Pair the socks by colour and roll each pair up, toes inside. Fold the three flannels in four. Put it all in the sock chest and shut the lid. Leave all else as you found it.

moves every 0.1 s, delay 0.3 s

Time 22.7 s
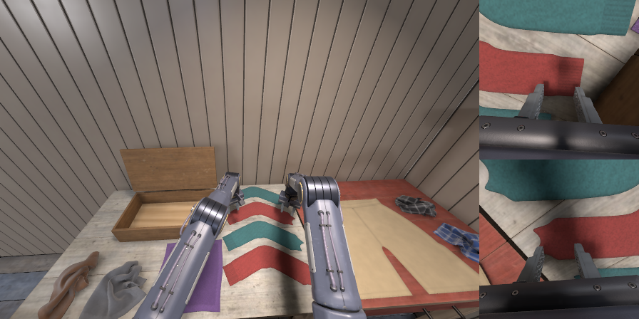C533 R565685392500600499410500544044e554581328 L491685395499600500411500455044e478598321

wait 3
R499498499
R498497498 L498499498
hold
hold
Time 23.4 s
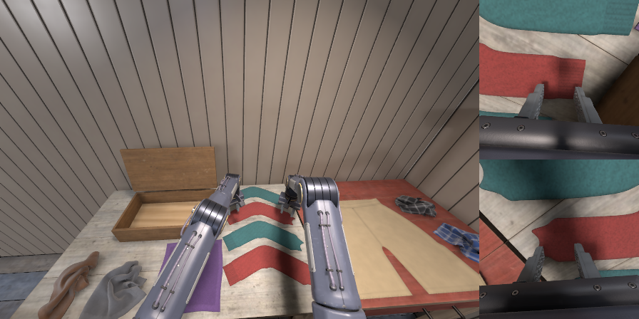C533 R565687392499600500411499545044e554582329 L491687395500600500411500455044e478600322

hold
R500503499 L499502499
R500507499 L499506498
R500512499499500499500 L500512498500501500500
R500515500 L500515498
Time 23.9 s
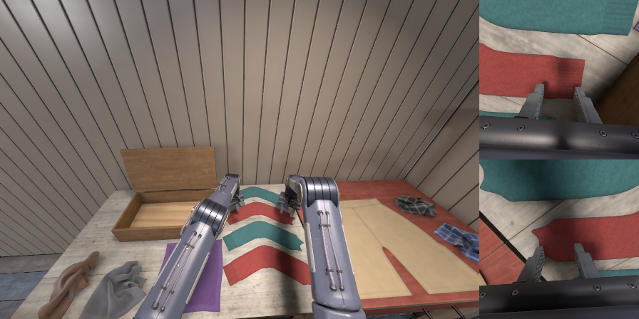C533 R565686392500600500411499545044e554581329 L491687395500600501411500455044e478600322

R500515500 L500515498
R499513499 L500512498
R499510499 L500510498
R500507499 L499506499499500499500
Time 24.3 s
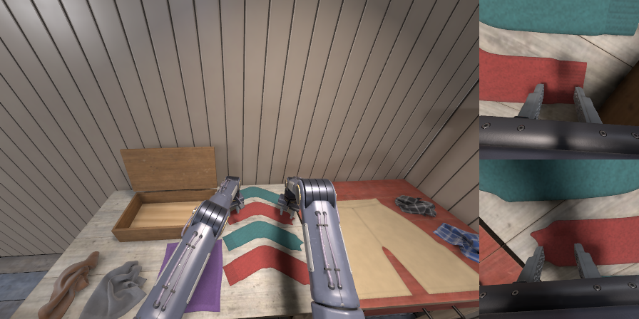C533 R565692392500600499411501545044e554585330 L491692395500600500410500456044e478603323

L499503499
R499500499 L499501498500500500500
hold
hold
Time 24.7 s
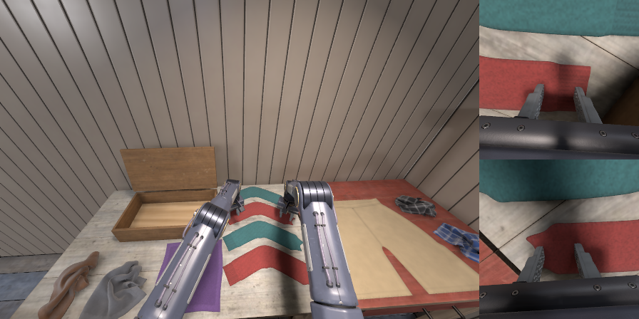C533 R565696392500600499411501545044e554588332 L491696395500600500410500456044e478606324

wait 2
R500500499 L499500499
R500501499 L499501499
R499502499 L499502499
R499502499 L500502499
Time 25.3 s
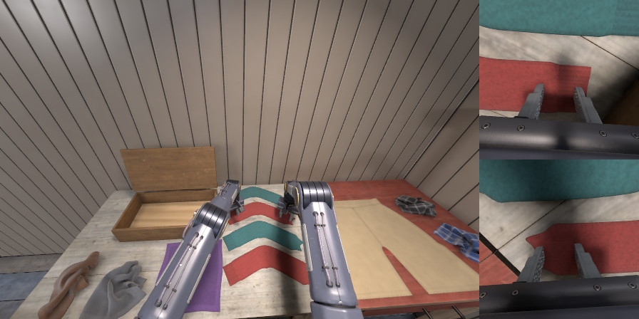C533 R565697392500600499411501545044e554589332 L491697395500600500410500456044e478606324

R499502499 L500502498
L499502498
R499502499
hold
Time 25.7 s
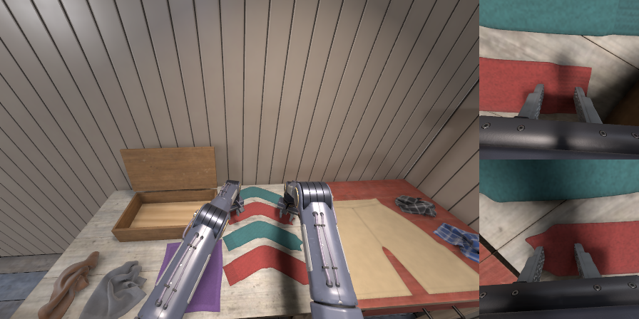C533 R565698392500600500411501545044e554589332 L491698395500600500410500456044e478607324

L499503498
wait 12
R499502499500501500494 L500502499500500500493
R498502499 L501502499
R497502500500500499490 L502502500500500500490
R496502500500500499493 L503502500500500500490
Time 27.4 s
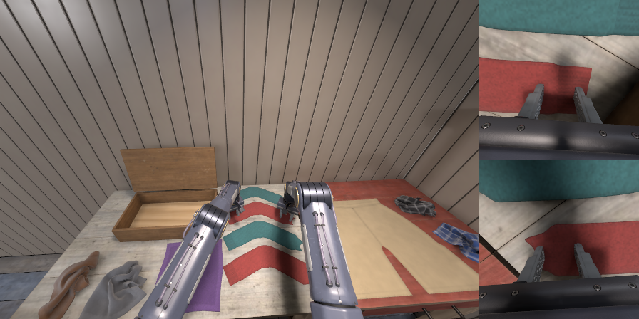C533 R565698393500600500411500545044e554590333 L491698395500600500410500456044e478607324

R496502500500500500490 L503502500500500500490
R496502500 L503503500
R496502500499500500495 L502502500500500500494
R495502500 L503502500
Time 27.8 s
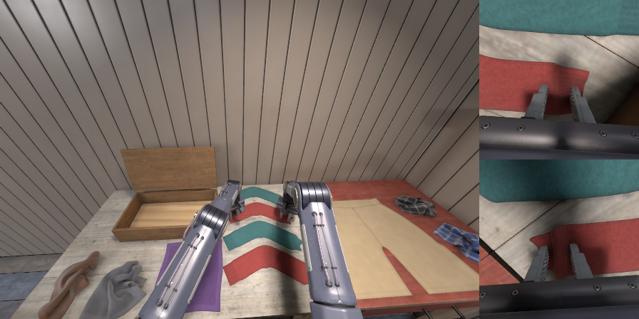C533 R565698393500600500411500545031e553590333 L492698396500600500410500456033e478609324

R496502500500500499494 L503503500499500500494
R496502500 L503502500
R496502500500500500496 L502502499500500499495
R496502500 L503503500
